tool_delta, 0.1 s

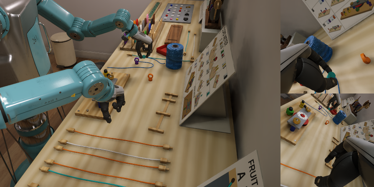R -89 490 562, 0 100 0, 47 0 89, 25, tips 15 19 124, 15 75 125, 7 43 74. L 14 544 1068, -2 100 10, -98 0 -20, 6, tips 15 -31 124, 16 -60 125, 7 -44 68. Base. Camera 643, -1 59 81, 100 1 0

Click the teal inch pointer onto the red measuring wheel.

R500500500500500500499t500500500i500499500m500500500 L524510496500510501494t501496499i500503499m500500500 B500500500
